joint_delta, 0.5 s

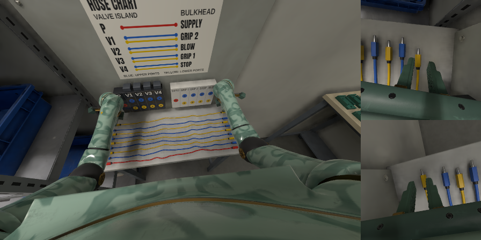R joints 29 7 -8 73 24 -112 131, 520 -333 53, 14 -37 -92, -99 -1 -15, 20. L joints 25 8 -10 80 26 -115 125, 503 315 53, 17 36 -92, 98 -17 11, 25. Torso joints 462. Base. Camera 100 -8 635, 53 -6 -84, -12 -99 0

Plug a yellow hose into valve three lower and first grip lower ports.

R504515465452497559506500 L499511482459490561489500 B500500500
